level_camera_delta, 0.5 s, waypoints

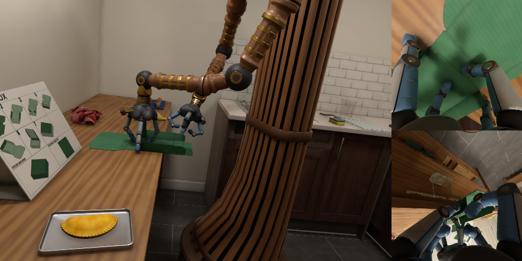R -23 427 1367, -30 78 -55, 1 -57 -82, 15, tips 0 0 179, 34 0 132, 0 34 132, -34 0 132. L -204 437 1250, 1 100 0, -100 1 -6, 47, tips 0 32 178, 125 0 174, 0 -35 178, -127 0 172. Camera 1297, 4 28 96, 99 -13 0

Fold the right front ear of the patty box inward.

R501498488496522497501t500500500i500500500m500500500r500500500 L502507500500500501505t500500500i505500496m499496503r499500499
